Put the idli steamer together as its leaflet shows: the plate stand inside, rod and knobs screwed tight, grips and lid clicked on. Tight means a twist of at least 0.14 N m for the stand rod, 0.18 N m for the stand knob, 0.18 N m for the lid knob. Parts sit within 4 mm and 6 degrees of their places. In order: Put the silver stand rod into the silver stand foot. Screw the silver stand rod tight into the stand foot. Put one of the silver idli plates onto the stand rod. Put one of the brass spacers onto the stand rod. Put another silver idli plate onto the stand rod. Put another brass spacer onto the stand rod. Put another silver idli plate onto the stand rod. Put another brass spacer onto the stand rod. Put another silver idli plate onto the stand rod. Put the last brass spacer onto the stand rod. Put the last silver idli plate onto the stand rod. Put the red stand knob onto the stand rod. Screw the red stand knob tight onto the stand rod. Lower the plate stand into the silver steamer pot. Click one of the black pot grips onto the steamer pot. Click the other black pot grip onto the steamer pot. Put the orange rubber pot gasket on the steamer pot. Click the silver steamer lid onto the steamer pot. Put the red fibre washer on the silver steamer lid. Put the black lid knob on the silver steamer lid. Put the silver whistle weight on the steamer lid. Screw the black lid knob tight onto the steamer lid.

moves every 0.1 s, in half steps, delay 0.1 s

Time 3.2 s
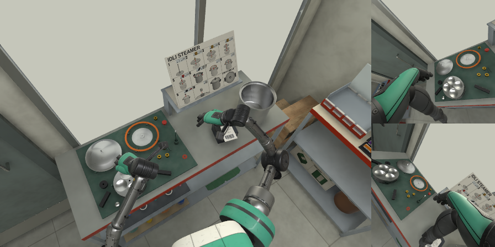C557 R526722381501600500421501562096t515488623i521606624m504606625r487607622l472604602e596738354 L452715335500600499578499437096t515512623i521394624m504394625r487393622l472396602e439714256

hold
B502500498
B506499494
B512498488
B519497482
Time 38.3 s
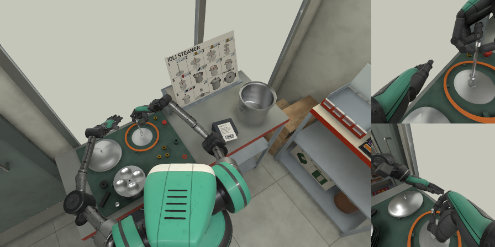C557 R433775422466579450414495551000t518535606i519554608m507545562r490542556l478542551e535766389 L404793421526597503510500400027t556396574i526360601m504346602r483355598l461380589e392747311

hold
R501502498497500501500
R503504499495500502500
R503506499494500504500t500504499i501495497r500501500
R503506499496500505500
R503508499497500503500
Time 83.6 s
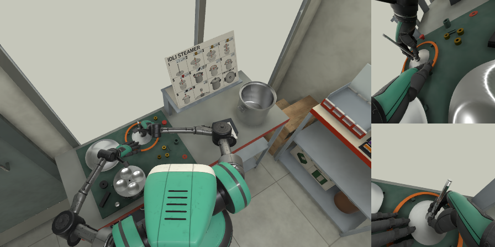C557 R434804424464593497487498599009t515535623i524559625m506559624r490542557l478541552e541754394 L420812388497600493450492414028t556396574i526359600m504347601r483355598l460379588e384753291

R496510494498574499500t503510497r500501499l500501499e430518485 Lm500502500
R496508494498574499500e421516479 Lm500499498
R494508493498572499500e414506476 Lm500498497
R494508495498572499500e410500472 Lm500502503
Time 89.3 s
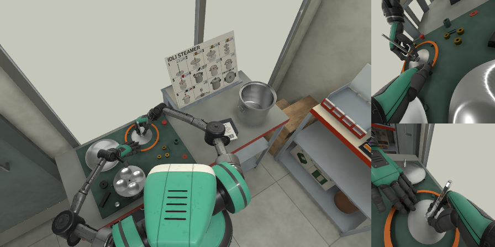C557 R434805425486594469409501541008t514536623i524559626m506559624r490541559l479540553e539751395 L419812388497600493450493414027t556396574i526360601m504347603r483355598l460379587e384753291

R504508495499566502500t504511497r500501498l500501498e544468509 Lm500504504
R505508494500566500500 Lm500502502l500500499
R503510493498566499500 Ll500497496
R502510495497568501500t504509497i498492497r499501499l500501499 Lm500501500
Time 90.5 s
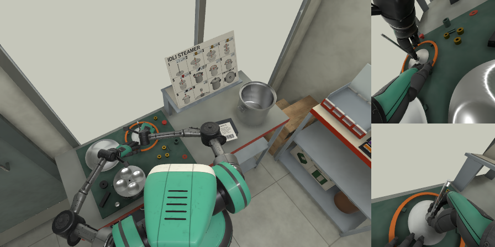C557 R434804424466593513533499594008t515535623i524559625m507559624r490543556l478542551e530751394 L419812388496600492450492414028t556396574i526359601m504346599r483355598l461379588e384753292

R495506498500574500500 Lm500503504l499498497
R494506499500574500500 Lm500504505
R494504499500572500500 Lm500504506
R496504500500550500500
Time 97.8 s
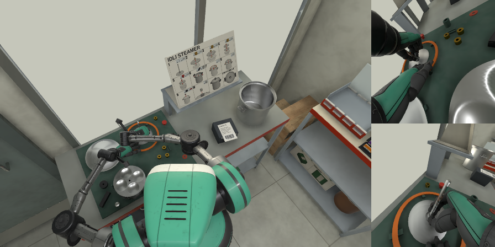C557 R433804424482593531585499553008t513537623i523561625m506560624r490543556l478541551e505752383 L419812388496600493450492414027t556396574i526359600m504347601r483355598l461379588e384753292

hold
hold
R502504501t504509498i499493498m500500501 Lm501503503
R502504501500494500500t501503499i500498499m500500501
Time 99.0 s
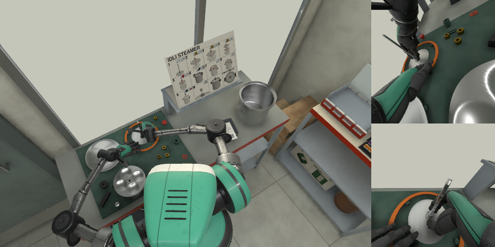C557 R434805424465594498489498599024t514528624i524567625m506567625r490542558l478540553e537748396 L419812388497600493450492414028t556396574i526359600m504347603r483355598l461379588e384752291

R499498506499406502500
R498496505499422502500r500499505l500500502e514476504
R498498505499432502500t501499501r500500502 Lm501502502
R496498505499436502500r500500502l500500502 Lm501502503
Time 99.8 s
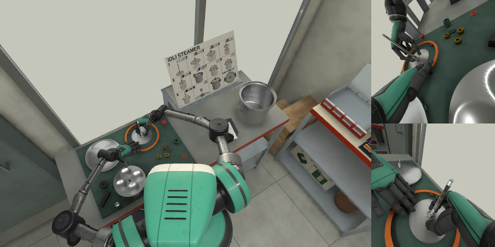C557 R435805425491594467404501529027t515526625i524567625m506567626r490540566l479539559e536749395 L419812388497600493450492414028t556396574i527359600m504346602r483355598l461379588e384753291

R498502499500460500500 Lm500502501
R500500500500468500500m500500499 Lm500503503
R500500500500470500500 Lm500504503
R499500502501470498500
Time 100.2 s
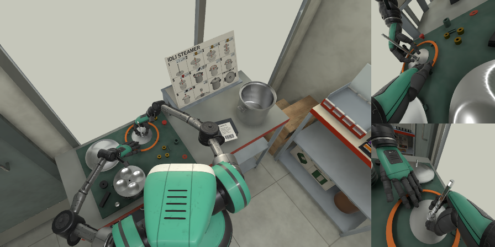C557 R435805425499594465400501506027t515525625i524567625m506568625r490540566l479539559e528750394 L419812388496600493450492414028t556396574i527359600m505346601r483355598l460379588e384753292

R497498503501470498500 Lm500503503
R497498501500474500500m501499500
R499498497500486500500 Lm500503504
hold
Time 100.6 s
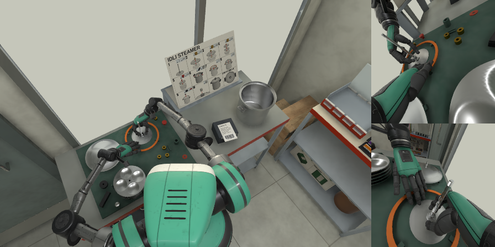C557 R434805425505593465401500486027t515525625i524567625m507568625r490540566l479539559e511747388 L419812388496600493450492414028t556396574i527359600m505347601r483355598l460379588e384753292

Rm499500500 Lm500504505
Lm500505506
Lm500503505
Rt500503500i500499500m500499500 Lm500504505
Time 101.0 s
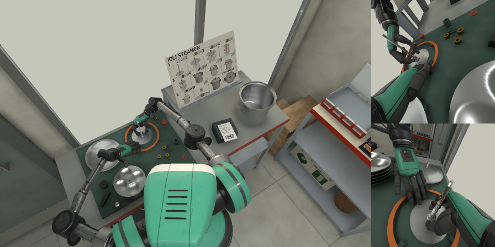C557 R435805425506594465401501485027t515525625i524567625m506568625r490540566l479539559e510747387 L419812388496600493450492414028t556396574i527359600m505347602r483355598l460379588e384753292

R499500502t500506500i500496500m500496500e477492487 Lm500502503
R500500504i500496500e463488479
Rt500505500i500495500m500501500e481494489
Rt500504500i500495500e508504506 Lm499503503
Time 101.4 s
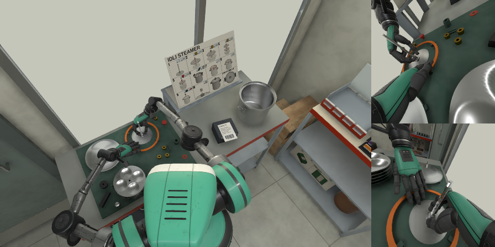C557 R434805425506594465401501486018t515531625i524564625m506565625r490540566l479539559e506745385 L419812388497600493450492414028t556396574i527359600m505346602r483355598l460379587e384752291

R501500503500502500500t500501499i499500500m500499500
Rt500505498i499499499m500495499r500500499l500500499 Lm499503503
R500500500500508500500t500509497i499497498m500493498r500500497l500500498 Ll500500499
R500502500500518500500i500495499l501500497
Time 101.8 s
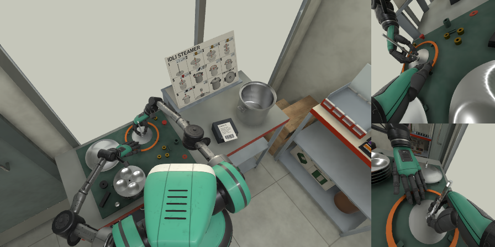C557 R434805425505594465401501488012t515535623i523561625m506564624r490540565l479539558e511747388 L419812388497600493450492414028t556396574i527359600m504347602r483355598l461379588e384753292

R504504500500532500500t501509497m500496499r500500497 Lm500503503l500500499
R506504501500544500500t501510497m500496499r500500497l501501497 Lm500503503l499497496
R507504499502554501500i499495498m500498500r500500497
R506504496501564503500t502509497i499494498m500496499r500500497l500500498e596496520
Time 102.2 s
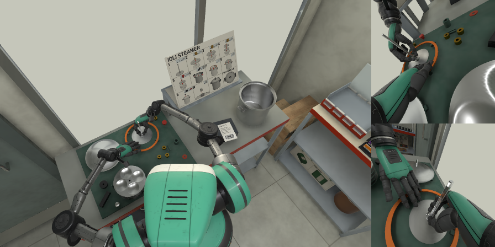C557 R435805425495594466402501518009t515538623i524561625m506562624r490540561l479540555e532751394 L419812388496600493450492414028t556396574i527359600m504346602r483355598l461380589e384753292

R507504494499568502500t502509497r500500497l500500498 Lm501503503
R507506494499568502500t503510497l500501498
R506508492499568502500t503509497i498494498r500501497l500501498e544490505
R506508492500570500500e529502500 Lm500504504
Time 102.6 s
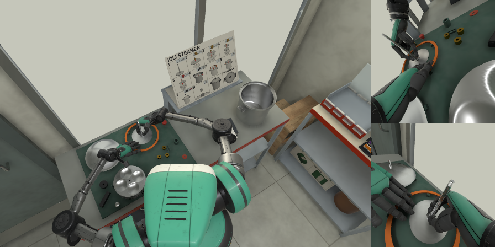C557 R435804424478594474422499563008t514539623i524559625m507564624r490540558l479541552e546747396 L419812388496600493450492414028t556396574i527359600m505346601r483355598l460380588e384752292

R505508494498570499500 Lm500504505
R503508497498572499500i499496499r500501499l500501499
R501506498500564500500 Lm499504505
R500506500500538500500i500498499m499493498r500501499
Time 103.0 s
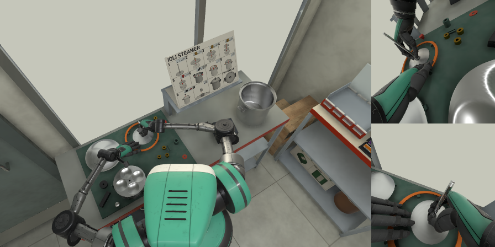C557 R435804423466593488461498592006t516539622i523557624m507564625r490541557l478541551e546750396 L419812388496600493450492414028t556396574i527359600m505346602r483355598l460380588e384752292

Rr500502499
L500502500497500501500
hold
Rt500505499i499500500m499495499 Lm498504504
Rt500501500i499500500m500499500
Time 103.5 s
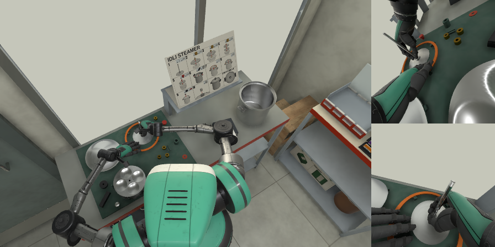C557 R434804423465593490466498594006t516539623i523556624m506564625r490543556l478542551e545750395 L420812388497600493450492414028t556396574i527359600m505347602r483355598l460379588e384752292

Rt500499500i500501500m500501500r500499500 L500502500497498501500
Rt500499500i501501500m500502500
Rt500498500i501502500m500502500 L495496496497500501500
Rt500497500i500503500m500503501 L490478484
R509500504t500492500i500507500m500506501r500499502l500499501 L482458468500500500500
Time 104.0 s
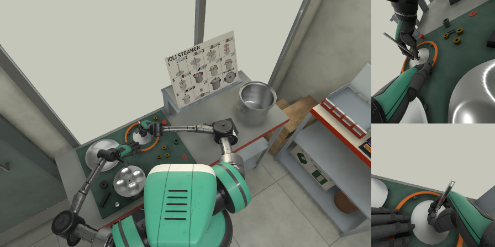C557 R434804423465593490466498594010t516537623i523559624m507565624r490542556l478542551e545750395 L419810386496600492450491414026t556396574i527359600m503350605r483355598l460379588e383752290

R534488507500504500500t499491501i500507501m500508502r500499506l501497503 L472442445501498498500m501499499
R550464510500506500500t499492501i500507501m499508501r500500505l501498505 L465438427500492496500m501497497
R539424507t499495501i500505501m499501500r500499503 L467438419501474487500m501497497
R517392501t500497501i500503501m500497500r500500502l500500502e518452508 L471442414501456478500
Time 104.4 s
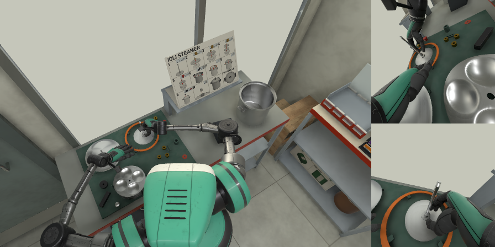C557 R442799425465593491469498595027t515528624i523567625m506573625r490541561l479539555e551749396 L413800375499600493454494411027t556396574i527359600m504348603r483355598l460379588e379748279

R504380500m500495500r499500503l500500502e505446509 L474446413501446474500m500499499
R502378496t500499500i500499500e501450507 L476450417501446474500
R504380482501500498500i500499500l500500502e498454505 L480454423502450477500
R507390461r500500502l500500502e498456504 L484466433500456480500i500500499
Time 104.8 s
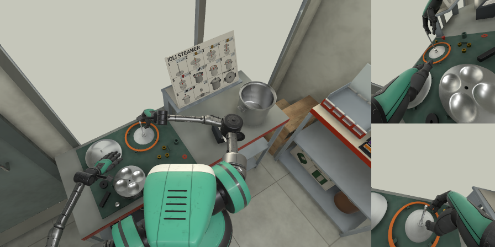C557 R443771424466593491469497595028t515526624i523568625m506569625r490541564l478539558e554737397 L408787355520598500494501400028t556396574i527359600m504347602r483355598l460379588e380737248

R512408435501498498500 L491490456500472487500
R517434411500496496500r500499501 L497510479499486493500i500500499
R520464395501494494500r500499501l501500501 L497512492i500496495
R519484386e498484499
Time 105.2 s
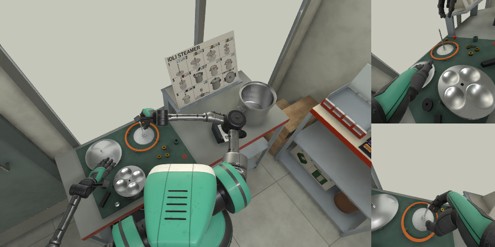C557 R446757409467594492468497595028t515525624i523568625m506568625r490541566l478539559e555731397 L407787349526596503509501400027t556396574i526361603m504347602r483355598l460379588e382734240

R519496381502494496500e494484499 Ll500498497
R517498380501494494500 L502500501
R507500380501492494500
R493506380502492492500
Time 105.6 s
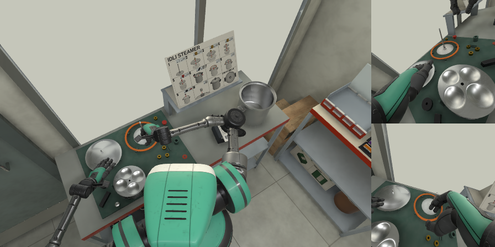C557 R450755384470595492464496593028t515525624i523568625m506568625r490540566l479539560e553728397 L407787349526597503508501400027t556396574i526360601m504347602r483355598l461380588e382734240

R479516383502490490500e412484500
R472536397502490492500e412492495
R480570434502492495500e441518495
R490600469e472542498
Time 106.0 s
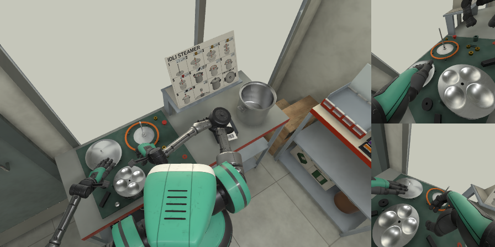C557 R446764361476597493457496590028t515525624i523568625m506568625r490540566l479539560e534727397 L406787349526596503508501400027t556396574i526360601m504347602r483355598l461380588e382734240

R498610490e494550499
R502600496e502548501
R501574498e505534502
R501546498
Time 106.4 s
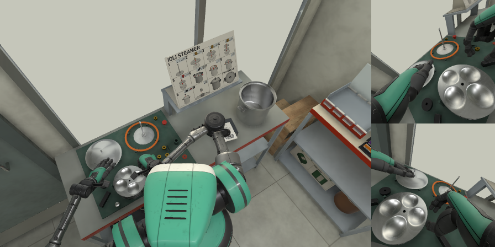C557 R446784359476597492457497590028t515525624i523568625m506568625r490540566l479539560e533737397 L407787350526597503508500400027t556396574i526360601m504347602r483355598l461380588e382734240

R500520500
hold
hold
hold
hold
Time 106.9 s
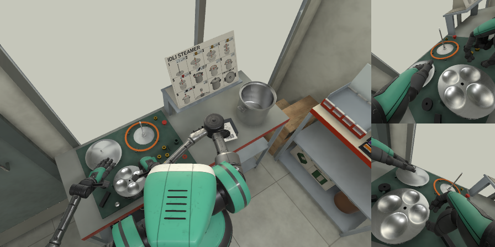C557 R446787359476597492457497590028t515525624i523568625m506568625r490540566l479539560e533738397 L406787350526597503508501400027t556396574i526360601m504347602r483355598l461380588e382734240

hold
R498496499
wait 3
Lt501501501i501497497
Lt514512507i498503503m500513511r500503504
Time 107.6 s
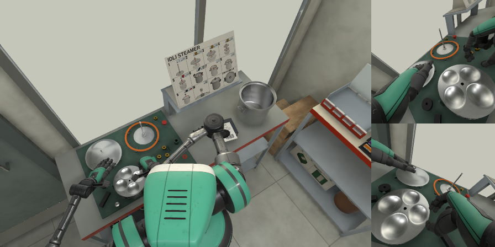C557 R446786359476597492457496590028t515525624i523568625m506568625r490540566l479539560e533738397 L407787350526597503508501400028t556396574i526359601m504347602r483355598l461380588e382734240

Lt523538524i494516514m499553524r501528518l501510508
Lt509567540i491524519m500594502r504579515l507548516
Lt471587543i492525516m502590461r507596476l516575492
Lt441580526i495521511r506567449l515565462
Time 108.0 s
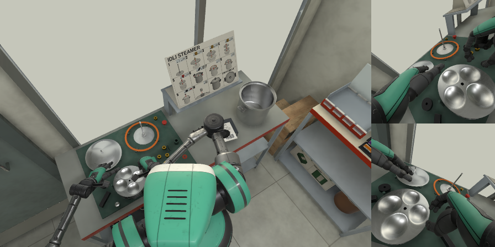C557 R446786359476597492457496590028t515525624i523568625m506568625r490540566l479539560e533738397 L407787349526597503508500400028t575446607i519378616m503427618r485415619l464414607e382734240

Lr503524456l518526456
Lt476524498m500502493
Lt490508498m500500495r500500495l500500494
Ri500501500 Lt495503499r500500498l501500498
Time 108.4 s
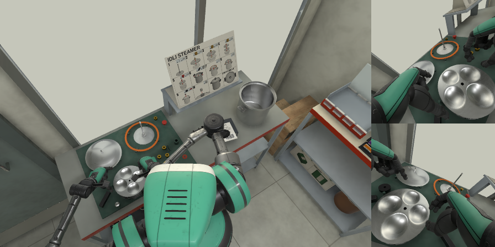C557 R446786359476597492457496590028t515525624i523568625m506568625r490540566l479539560e533738397 L407787349526597503508501400069t521509624i515394624m506457578r490460568l479461562e382734240

Rt500494502i500508502m500494497 Ll500500499
Rt499482502i497521502m499483484 Lt498500500
Rt500471500i495530499m499475464
Rt500470497i493527496m500482460
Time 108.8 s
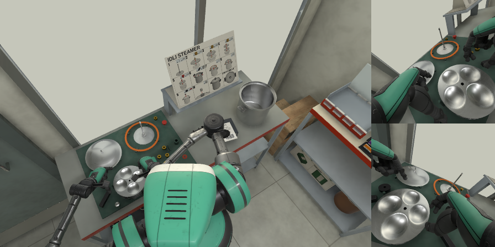C557 R446786359476597492457496590040t515514626i522583628m505555614r490540566l479539560e533738397 L406787350526597503508501400071t515512623i515394624m506456575r490460566l478461560e382734240

Rt501479497m501496472
Ri497507498m501499488
Rt500497499m501500494
Rm500500496
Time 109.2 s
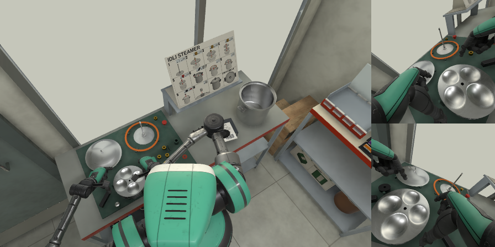C557 R446786359476597492457496590071t515488623i516605624m506544579r490540566l479539560e533738397 L407787350526597503508501400071t515512623i515394624m506456575r490460566l478461560e382734240

hold
Rm500500499
hold
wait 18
R507518503497496501500t500507502i499493502 L500518500501500498500t500496501i500504501
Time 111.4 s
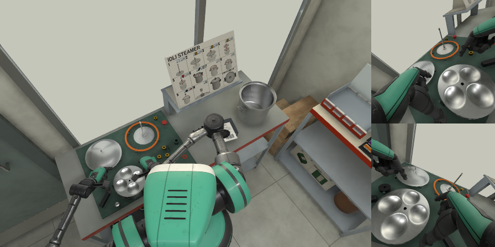C557 R446786359476597492457496590072t515488623i516606624m506543574r490540566l479539560e533738397 L407787350526597503508501400071t515512623i515394624m506456575r490460566l478461560e382734240

R512534508496494500500i499492502m500500499r500500499l500500499 L501534498t500495501
R510534507t500506501i500494501m499500500r501500500l500500499 L503534499t500496501i500506501
R503522503i500498501m500500499r500500499 L502522501502498501500t500497501i500505501m500500499
R498516499t500501500i500499500 L502516501r500500499l501500499
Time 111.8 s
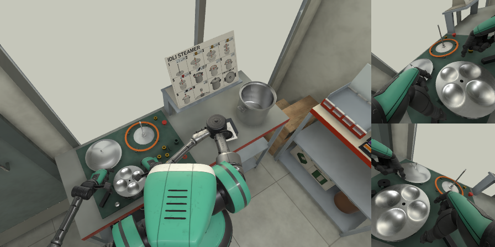C557 R447792360476597489454498589061t515495625i515598625m506543574r490540566l479539559e537740397 L407793349527596503508501400064t515507624i515400625m506456575r490460566l478461560e382735241

R496514498i500499500m501500500r499500500l500500501 L503514499500500500500t500498500i500501500r501500500l501500500
R495514498i500500499m500500501r500500501 L506514501r500500501
R491512496 L511512501m500500501r500500501
R484508493i500501500e479500497 L519508502
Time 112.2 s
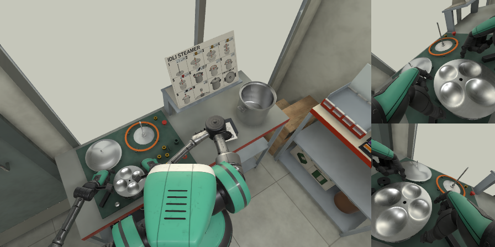C557 R446795360476597490454498589060t515495625i515597625m506543574r490540566l478539560e536742397 L408796350527596503509501400060t515505625i515402625m506456574r490460566l479461560e382736241

R481502489 L522502501
R485498493 L515500500
R493498497 L509498500
R496496498 L506496501
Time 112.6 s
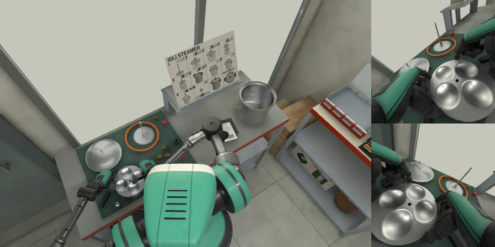C557 R443796358476597490454498589062t513494624i515599625m506543574r490540566l479539560e532743396 L411797350527596503509501400061t514505624i515402625m506456575r490460566l479461560e382736242

R496492498t503502500 L506492501t502499500
R495486498t504503500 L506488501
R495480498t505503501i501499500 L508482502t504498501i501501501
R496468498t506504501 L508468502
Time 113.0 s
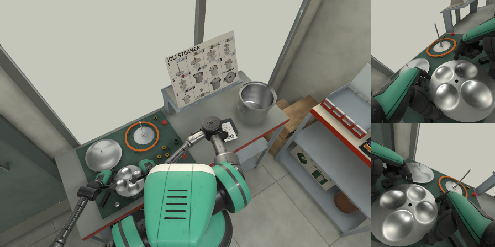C557 R443794358476597490454498589063t512493623i514599625m506543574r490540566l479539560e532742396 L411795350526596503509501400061t512506624i514402625m506456575r490460566l479461560e382736242

R497450501i502499500 L507450503t506498501i502501501
R500426513t507505502e507462503 L507428514
R502412529500502500500t508506502e519452506 L509412533500502500500t507497501i503500501
R506416555500506500500t508506502i502498501 L514416561500504500500t508497501
